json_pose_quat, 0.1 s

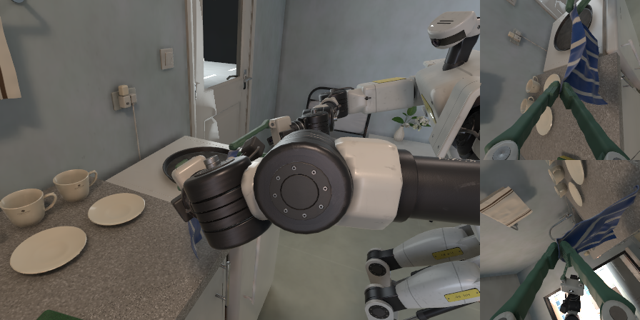R 607 385 1124, 64 76 -13, -37 15 -92, 1. L 607 592 1130, 62 -62 -47, -61 -1 -79, 1. Camera 352 959 1412, 35 -82 -45, -91 -41 4
{"right": {"position": [0.607, 0.385, 1.124], "rotation": [0.653, -0.643, 0.387, -0.101], "gripper": 0.001}, "left": {"position": [0.607, 0.592, 1.130], "rotation": [0.085, -0.498, 0.699, -0.506], "gripper": 0.001}}

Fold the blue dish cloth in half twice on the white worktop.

{"right": {"position": [0.606, 0.385, 1.124], "rotation": [0.650, -0.645, 0.388, -0.103], "gripper": 0.000}, "left": {"position": [0.607, 0.592, 1.128], "rotation": [0.086, -0.500, 0.698, -0.505], "gripper": 0.000}}
